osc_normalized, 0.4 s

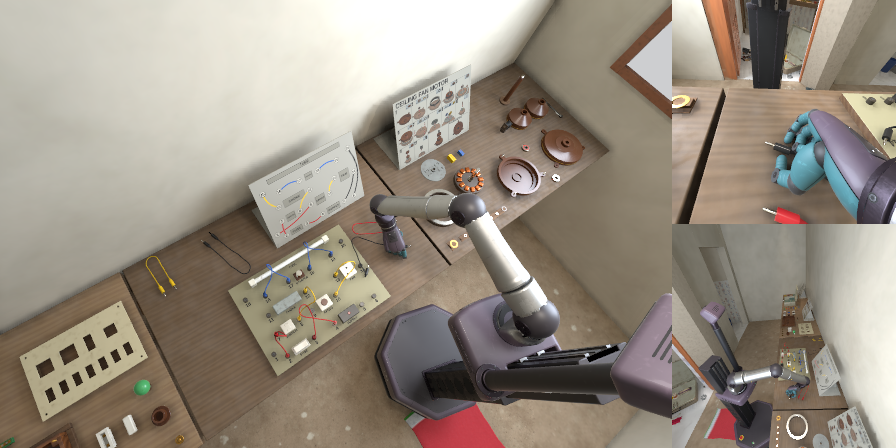R 450 147 -3, -7 -45 -89, -99 16 0, 10, tips 18 29 106, 18 65 108, 6 44 74, -10 40 66, -21 39 60. Base. Camera 106 670 1323, 35 -21 -91, -31 -95 9

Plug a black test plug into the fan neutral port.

[0.000, 0.000, -0.003, 0.000, 0.000, 0.000, 0.94, 0.000, 0.035, -0.002, 0.007, -0.030, -0.001, 0.000, 0.000, 0.000, 0.000, 0.000, 0.000, 0.000, 0.000, 0.000, 0.000, 0.000, 0.000]
